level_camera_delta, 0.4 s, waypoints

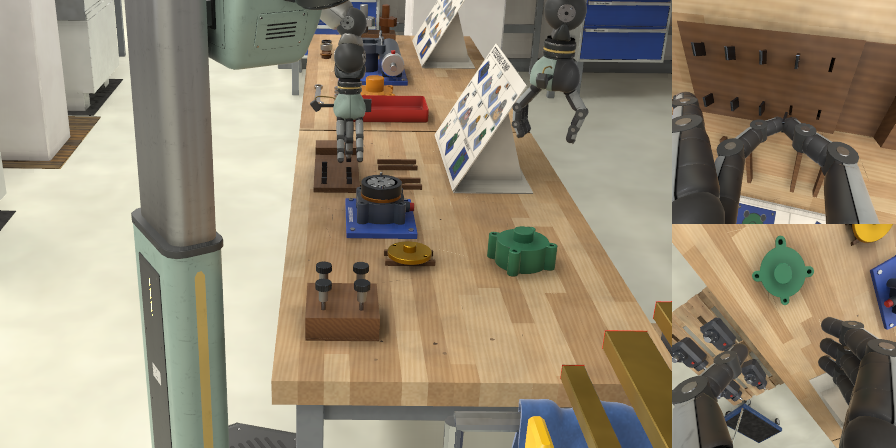R 419 548 1674, -4 100 -2, -90 -3 44, 75, tips 0 -47 145, 23 45 146, 0 45 147, -23 45 147. L 41 749 2105, 0 99 -15, -3 15 99, 0, tips 0 7 144, 23 -89 140, 0 -6 146, -23 -92 138. Base. Camera 806, 1 41 91, 100 -1 0

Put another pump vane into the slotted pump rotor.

R500500499500500500499t500499500i500501500m500500500r500501500 L514467419500465500500t500472481i500501500m500543465r500509505 B500500500
